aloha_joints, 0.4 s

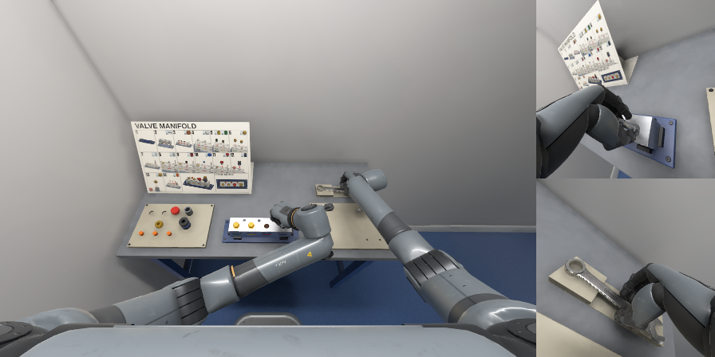R joints 23 28 -23 59 25 -38 18, 649 -350 15, -1 0 -100, 100 -4 -1, 26, tips 17 26 124, 25 68 125, 6 68 124, -13 40 67. L joints 18 -3 -62 80 -22 -101 105, 449 -58 94, 1 0 -100, -75 -67 -1, 20, tips 16 -28 124, 25 -65 125, 6 -65 125, -13 -41 66. Torso joints 868. Base. Head 0 52. Camera 126 0 752, 62 0 -78, 0 -100 0
[0.319, -0.056, -1.084, 1.398, -0.380, -1.771, 1.830, 0.21, 0.016, -0.028, 0.124, 0.025, -0.065, 0.125, 0.006, -0.065, 0.125, -0.013, -0.041, 0.066, 0.396, 0.489, -0.402, 1.025, 0.439, -0.665, 0.312, 0.27, 0.017, 0.026, 0.124, 0.025, 0.068, 0.125, 0.006, 0.068, 0.124, -0.013, 0.040, 0.067, 0.868, 0.000, 0.000, 0.000, 0.000, 0.900]

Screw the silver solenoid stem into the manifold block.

[0.341, -0.038, -1.108, 1.398, -0.344, -1.774, 1.857, 0.06, 0.016, -0.035, 0.124, 0.024, -0.058, 0.125, 0.006, -0.059, 0.125, -0.013, -0.041, 0.066, 0.395, 0.490, -0.402, 1.027, 0.438, -0.665, 0.313, 0.27, 0.017, 0.025, 0.124, 0.025, 0.068, 0.125, 0.006, 0.068, 0.124, -0.013, 0.040, 0.066, 0.868, 0.000, 0.000, 0.000, 0.002, 0.900]
